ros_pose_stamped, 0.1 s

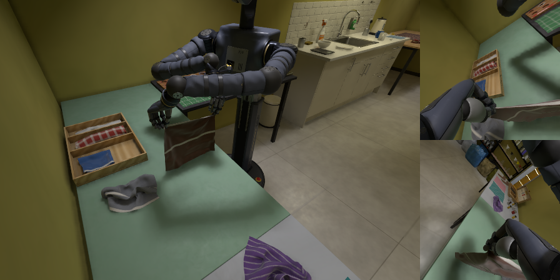R 369 72 251, 17 -7 -98, 40 92 0, 0, tips 10 53 122, 20 43 123, 3 56 129, -12 47 122, -28 49 109. L 616 -12 262, 0 0 -100, -6 100 0, 0, tips 14 -41 125, 20 -50 125, 5 -47 126, -13 -47 121, -28 -49 109. Base. Camera 1059 566 732, -63 -48 -61, -62 78 2
right_pose: {position: {x: 0.3690, y: 0.0715, z: 0.2511}, orientation: {x: 0.204, y: 0.975, z: -0.017, w: 0.089}}
right_gripper: {position: 0.0000}
right_thumb: {thumb_x: 0.0095, thumb_y: 0.0528, thumb_z: 0.1221}
right_index: {index_x: 0.0200, index_y: 0.0432, index_z: 0.1229}
right_middle: {middle_x: 0.0028, middle_y: 0.0558, middle_z: 0.1286}
right_ring: {ring_x: -0.0122, ring_y: 0.0475, ring_z: 0.1219}
right_little: {little_x: -0.0275, little_y: 0.0489, little_z: 0.1087}
left_pose: {position: {x: 0.6162, y: -0.0125, z: 0.2624}, orientation: {x: -0.029, y: 1.000, z: -0.001, w: 0.000}}
left_gripper: {position: 0.0000}
left_thumb: {thumb_x: 0.0141, thumb_y: -0.0412, thumb_z: 0.1248}
left_index: {index_x: 0.0198, index_y: -0.0500, index_z: 0.1254}
left_middle: {middle_x: 0.0053, middle_y: -0.0474, middle_z: 0.1256}
left_ring: {ring_x: -0.0128, ring_y: -0.0474, ring_z: 0.1211}
left_little: {little_x: -0.0277, little_y: -0.0487, little_z: 0.1095}
base: {forward: 0.0000, left: 0.0000, turn_left: 0.000}

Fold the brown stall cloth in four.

right_pose: {position: {x: 0.3664, y: 0.0628, z: 0.2477}, orientation: {x: 0.204, y: 0.975, z: -0.010, w: 0.086}}
right_thumb: {thumb_x: 0.0179, thumb_y: 0.0720, thumb_z: 0.1124}
right_index: {index_x: 0.0194, index_y: 0.0336, index_z: 0.1181}
right_middle: {middle_x: 0.0046, middle_y: 0.0419, middle_z: 0.1214}
right_little: {little_x: -0.0274, little_y: 0.0488, little_z: 0.1087}
left_pose: {position: {x: 0.6132, y: -0.0210, z: 0.2602}, orientation: {x: -0.029, y: 1.000, z: 0.004, w: 0.002}}
left_thumb: {thumb_x: 0.0180, thumb_y: -0.0685, thumb_z: 0.1125}
left_index: {index_x: 0.0194, index_y: -0.0340, index_z: 0.1188}
left_middle: {middle_x: 0.0051, middle_y: -0.0397, middle_z: 0.1213}
left_little: {little_x: -0.0276, little_y: -0.0487, little_z: 0.1095}
base: {forward: -0.0002, left: 0.0000, turn_left: 0.000}
